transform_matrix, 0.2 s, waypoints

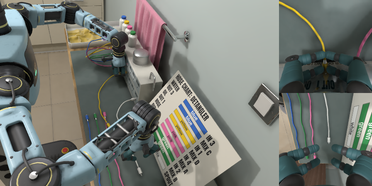R 417 -384 910, 0 0 -100, 100 0 0, 24, tips 19 -20 109, 19 20 109, -19 20 109, -19 -20 109. L 500 157 824, -1 0 -100, 7 100 0, 0, tips 19 5 110, 19 -7 110, -19 -11 107, -19 10 107. Base. Camera 224 -723 1590, 31 65 -69, 93 -34 10
right matrix: 0.001 1.000 0.001 0.417 1.000 -0.001 -0.001 -0.384 -0.001 0.001 -1.000 0.910; gripper: 0.024; thumb: 0.019 -0.020 0.109; index: 0.019 0.020 0.109; middle: -0.019 0.020 0.109; ring: -0.019 -0.020 0.109
left matrix: -0.997 0.072 -0.005 0.500 0.072 0.997 -0.002 0.157 0.005 -0.003 -1.000 0.824; gripper: 0.000; thumb: 0.019 0.005 0.110; index: 0.019 -0.007 0.110; middle: -0.019 -0.011 0.107; ring: -0.019 0.010 0.107
base: 0.000 0.000 0.000

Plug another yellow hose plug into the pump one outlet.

right index: 0.019 0.021 0.109; middle: -0.019 0.021 0.109; ring: -0.019 -0.021 0.109
left matrix: -0.997 0.074 -0.006 0.502 0.074 0.997 -0.003 0.157 0.006 -0.003 -1.000 0.824; thumb: 0.019 0.001 0.107; index: 0.019 -0.002 0.106; middle: -0.019 -0.009 0.107; ring: -0.019 0.007 0.106
